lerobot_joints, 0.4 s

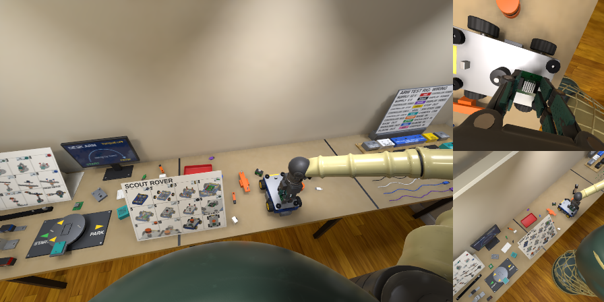R joints 90 73 54 125 67 61 -31, 501 -375 878, 1 0 -100, -100 1 -1, 37. Torso joints 827. Base. Camera 128 -15 1674, 66 -12 -74, -18 -98 0
{"j1.pos": 90.1, "j2.pos": 72.5, "j3.pos": 53.8, "j4.pos": 125.1, "j5.pos": 66.8, "j6.pos": 61.2, "j7.pos": -30.7, "grip.pos": 33, "t1.pos": 827.1, "forward.pos": 0.0, "left.pos": 0.0, "turn_left.pos": 0.0}

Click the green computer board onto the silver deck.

{"j1.pos": 89.5, "j2.pos": 72.1, "j3.pos": 53.4, "j4.pos": 124.6, "j5.pos": 66.2, "j6.pos": 60.4, "j7.pos": -30.4, "grip.pos": 24, "t1.pos": 827.1, "forward.pos": 0.0, "left.pos": 0.0, "turn_left.pos": 0.0}
